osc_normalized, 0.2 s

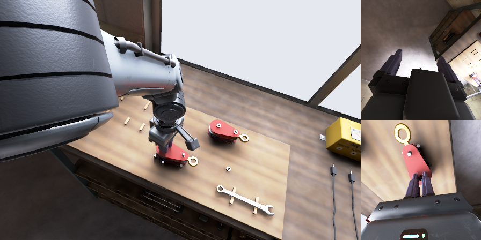R 204 -649 79, 1 1 -100, -81 59 0, 12. L 527 -7 349, 0 0 -100, 0 -100 0, 94. Camera -86 -631 632, 57 -10 -82, -5 -99 9

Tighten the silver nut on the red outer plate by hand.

[0.000, 0.000, 0.000, 0.000, -0.002, -0.168, 0.80, 0.000, 0.000, 0.000, 0.000, 0.000, 0.000, -1.00]
